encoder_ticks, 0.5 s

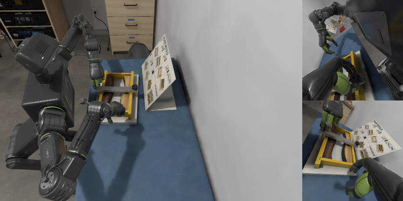R joints 144 73 -118 138 109 -60 15, 319 -180 126, 0 0 -100, 65 76 0, 49, tips 15 15 125, 24 79 125, 7 79 125, -10 40 66, -21 39 59. L joints 121 57 -93 140 124 -55 -8, 242 80 121, 0 0 -100, 0 100 0, 29, tips 15 -24 124, 24 -69 125, 6 -69 125, -10 -42 56, -22 -41 51. Torso joints 281. Base. Camera 334 -766 946, 18 61 -77, 97 -24 4
3690,2877,705,3615,3284,1368,2222,49,15,15,125,24,79,125,7,79,125,-10,40,66,-21,39,59,3425,2695,991,3638,3455,1422,1953,29,15,-24,124,24,-69,125,6,-69,125,-10,-42,56,-22,-41,51,281,0,0,2048

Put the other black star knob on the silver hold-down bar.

3690,2877,705,3615,3284,1368,2223,49,15,15,125,23,79,125,7,78,125,-10,40,66,-21,39,60,3416,2698,983,3648,3437,1430,1957,14,16,-42,120,23,-61,123,6,-60,122,-10,-42,56,-21,-41,51,281,0,0,2048
